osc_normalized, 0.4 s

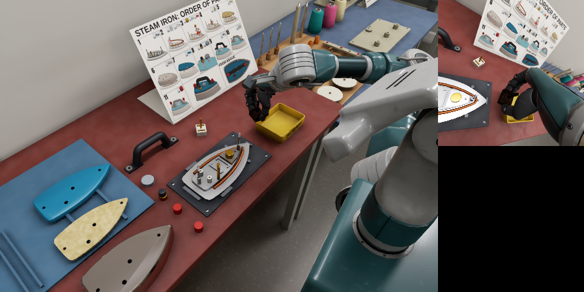R 404 -314 132, 0 1 -100, 85 -52 0, 30, tips 15 20 125, 23 65 125, 6 65 125, -10 43 56, -22 42 51. Base. Camera 113 308 707, 38 -57 -72, -83 -56 0

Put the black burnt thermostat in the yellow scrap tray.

[-0.074, -0.387, -0.021, 0.000, -0.004, -0.291, 0.68, 0.000, 0.000, 0.000, 0.000, 0.000, 0.000, 0.000, 0.000, 0.000, 0.000, 0.000, 0.000, 0.000, 0.000, 0.000, 0.000, 0.000, 0.000]
